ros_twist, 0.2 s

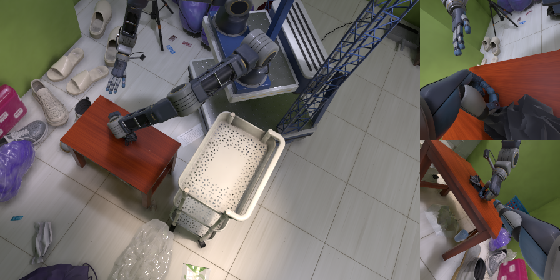R 729 -70 382, 15 23 -96, 52 81 27, 25, tips 46 87 62, 22 120 81, 4 129 86, -15 122 82. L 772 125 349, 0 0 -100, -10 100 0, 0, tips 14 -30 90, 16 -41 91, 6 -37 56, -8 -34 50. Camera 794 878 1842, -25 -35 -90, -95 28 16

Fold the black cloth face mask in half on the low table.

right_twist: {linear: {x: 0.000, y: 0.000, z: 0.000}, angular: {x: 0.00, y: 0.00, z: 0.00}}
right_gripper: {position: 0.025}
right_thumb: {thumb_x: 0.000, thumb_y: 0.000, thumb_z: 0.000}
right_index: {index_x: 0.000, index_y: 0.000, index_z: 0.000}
right_middle: {middle_x: 0.000, middle_y: 0.000, middle_z: 0.000}
right_ring: {ring_x: 0.000, ring_y: 0.000, ring_z: 0.000}
left_twist: {linear: {x: 0.004, y: 0.008, z: 0.038}, angular: {x: 0.00, y: 0.00, z: 0.00}}
left_gripper: {position: 0.000}
left_thumb: {thumb_x: 0.000, thumb_y: 0.000, thumb_z: 0.000}
left_index: {index_x: 0.000, index_y: 0.000, index_z: 0.000}
left_middle: {middle_x: 0.000, middle_y: 0.000, middle_z: -0.005}
left_ring: {ring_x: 0.000, ring_y: -0.005, ring_z: -0.005}
